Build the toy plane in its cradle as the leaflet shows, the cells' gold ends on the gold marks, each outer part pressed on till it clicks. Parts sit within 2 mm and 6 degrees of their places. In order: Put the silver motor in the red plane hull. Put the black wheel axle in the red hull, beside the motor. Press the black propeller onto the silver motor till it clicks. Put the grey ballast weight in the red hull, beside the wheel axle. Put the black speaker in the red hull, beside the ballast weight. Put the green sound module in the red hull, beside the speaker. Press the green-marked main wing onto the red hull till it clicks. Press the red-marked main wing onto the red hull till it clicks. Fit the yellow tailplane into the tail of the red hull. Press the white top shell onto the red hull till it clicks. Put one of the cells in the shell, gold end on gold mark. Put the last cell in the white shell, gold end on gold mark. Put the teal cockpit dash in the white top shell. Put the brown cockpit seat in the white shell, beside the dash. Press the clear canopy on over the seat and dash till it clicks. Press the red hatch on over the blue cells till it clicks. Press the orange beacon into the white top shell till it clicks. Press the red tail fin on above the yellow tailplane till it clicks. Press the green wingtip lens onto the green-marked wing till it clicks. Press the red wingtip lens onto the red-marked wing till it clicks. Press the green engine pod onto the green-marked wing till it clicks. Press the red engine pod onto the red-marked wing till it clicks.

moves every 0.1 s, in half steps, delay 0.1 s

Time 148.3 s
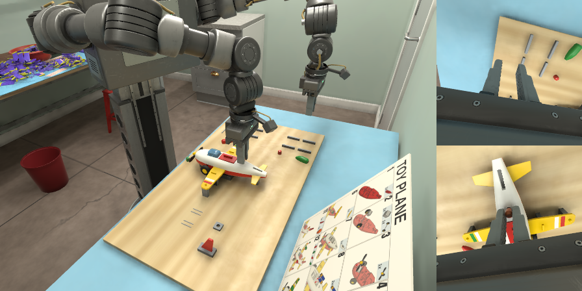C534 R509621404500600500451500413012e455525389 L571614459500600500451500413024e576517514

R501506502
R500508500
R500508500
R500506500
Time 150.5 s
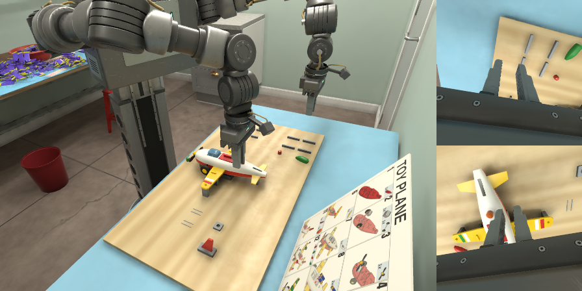C534 R503617388500600499451500413016e447522381 L571614459500600500451500413024e576517514

R445508366
R448512369500502500500
R453512369501502502500
R456512371
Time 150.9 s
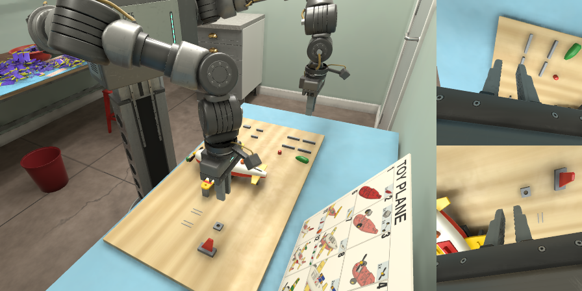C534 R493619361500600500451500413016e437524372 L571614459500600500451500413024e576517514

R459510386
R468508422
R479506457
R492504484
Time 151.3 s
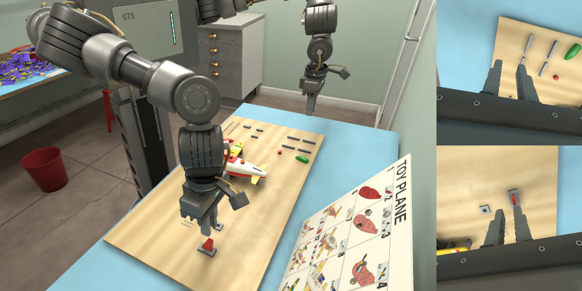C534 R486621343500600500451500413016e434527370 L571614459500600500451500413024e576517514

hold
hold
hold
R501510497
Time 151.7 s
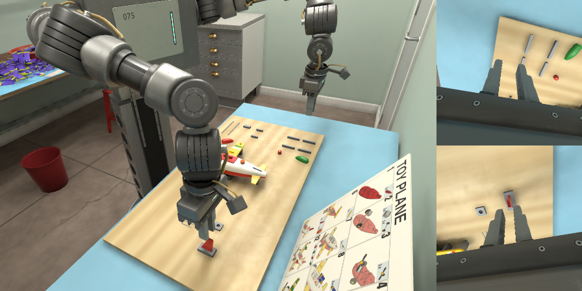C534 R486621342500600500451500413016e434527369 L571614459500600500451500413024e576517514

R501524497
R501540497
R500544500
R500534500e502532499
